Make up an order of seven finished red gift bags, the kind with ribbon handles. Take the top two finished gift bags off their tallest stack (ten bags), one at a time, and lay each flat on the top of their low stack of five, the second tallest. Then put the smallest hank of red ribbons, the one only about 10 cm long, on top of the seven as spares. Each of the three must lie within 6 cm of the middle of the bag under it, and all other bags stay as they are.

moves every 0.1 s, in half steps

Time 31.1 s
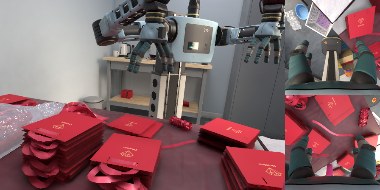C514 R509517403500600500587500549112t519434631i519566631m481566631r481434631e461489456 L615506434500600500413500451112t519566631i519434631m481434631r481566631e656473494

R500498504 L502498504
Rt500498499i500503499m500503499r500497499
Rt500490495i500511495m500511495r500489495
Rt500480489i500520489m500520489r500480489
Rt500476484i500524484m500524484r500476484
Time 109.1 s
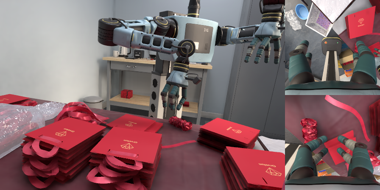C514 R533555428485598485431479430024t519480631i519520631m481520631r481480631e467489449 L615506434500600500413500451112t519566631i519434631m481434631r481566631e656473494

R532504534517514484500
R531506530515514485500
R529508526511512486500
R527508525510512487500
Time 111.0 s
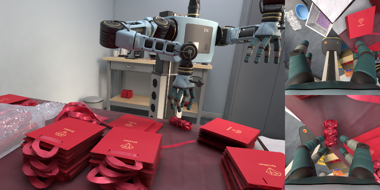C514 R543558437500600500420500440046t519468632i519530632m481530632r481470632e469491448 L615506434500600500413500451112t519566631i519434631m481434631r481566631e656473494

R507512501500498500500
R507518501
R505522502499496498500
R506526504
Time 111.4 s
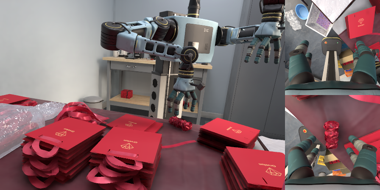C514 R544561437500600500421500439079t519452631i519547631m481547631r481453631e470492447 L615506434500600500413500451112t519566631i519434631m481434631r481566631e656473494

R506530504
R503532503
R501534502
R501534502
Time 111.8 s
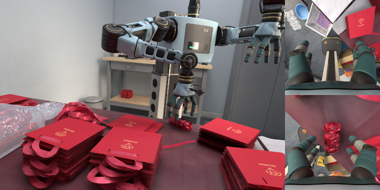C514 R545567437500600500422500438080t519452631i519548631m481548631r481452631e471494447 L615506434500600500413500451112t519566631i519434631m481434631r481566631e656473494

R501534502
R502532504
R502528504500498500500
R501524502
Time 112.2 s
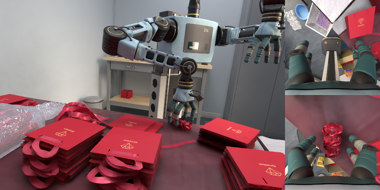C514 R545572438500600500422500438080t519452631i519548631m481548631r481452631e472497447 L615506434500600500413500451112t519566631i519434631m481434631r481566631e656473494

R501518502
R501512502
R501508502498500501500
hold
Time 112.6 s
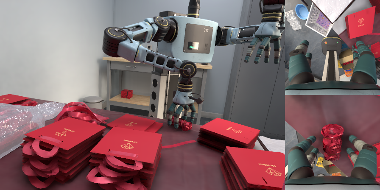C514 R545575437500600500422500437080t519452631i519548631m481548631r481452631e472498446 L615506434500600500413500451112t519566631i519434631m481434631r481566631e656473494

hold
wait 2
Rt500506500i500496500m500496500r500506500
hold
Rt500506500i500496500m500496500
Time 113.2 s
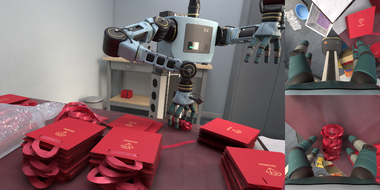C514 R545575437500600500422500437076t519455631i519547631m481546631r481455631e473498446 L615506434500600500413500451112t519566631i519434631m481434631r481566631e656473494

Rt500506500i500496500m500496500r500505500
Rt500505500i500496500m500496500r500505500
Rt500505500i500496500m500496500r500505500
Rt500505500i500496500m500495500r500505500
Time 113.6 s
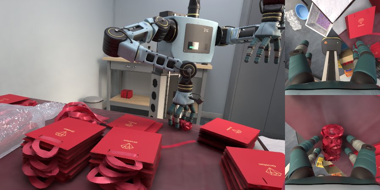C514 R545575437500600500422500437063t519462631i519542631m481541631r481461631e473498446 L615506434500600500413500451112t519566631i519434631m481434631r481566631e656473494

Rt500505500i500496500m500495500r500505500
Rt500505500i500495500m500495500r500505500
Rt500505500i500495500m500495500r500505500
Rt500505500i500495500m500495500r500505500
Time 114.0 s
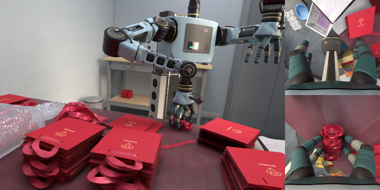C514 R545575437500600500422500437052t519468631i519537631m481536631r481466631e473498446 L615506434500600500413500451112t519566631i519434631m481434631r481566631e656473494

Rt500505500i500495500m500495500r500505500
Rt500505500i500495500m500495500r500505500
Rt500505500i500495500m500495500r500505500
Rt500505500i500495500m500495500r500505500
